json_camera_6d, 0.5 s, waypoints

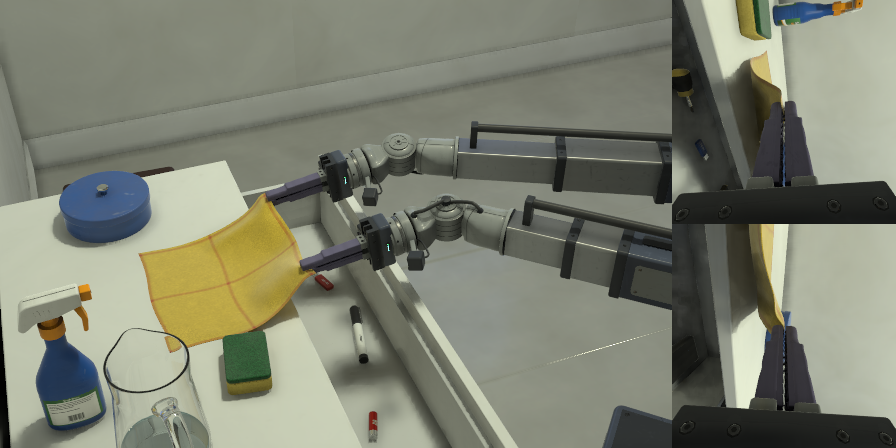R -109 -46 1558, -93 33 -16, -16 -76 -62, 2. L -43 67 1402, -93 33 -16, -16 -76 -62, 2. Camera 1124, -3 -80 -60
{"right": {"position": [-0.109, -0.046, 1.558], "rotation": [0.326, 0.555, -0.765, -0.162, -0.764, -0.624], "gripper": 0.002}, "left": {"position": [-0.043, 0.067, 1.402], "rotation": [0.327, 0.555, -0.764, -0.159, -0.765, -0.624], "gripper": 0.002}}

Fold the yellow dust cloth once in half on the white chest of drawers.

{"right": {"position": [-0.077, -0.126, 1.515], "rotation": [0.327, 0.552, -0.767, 0.186, -0.833, -0.521], "gripper": 0.000}, "left": {"position": [-0.010, -0.011, 1.358], "rotation": [0.328, 0.552, -0.767, 0.187, -0.833, -0.520], "gripper": 0.001}}
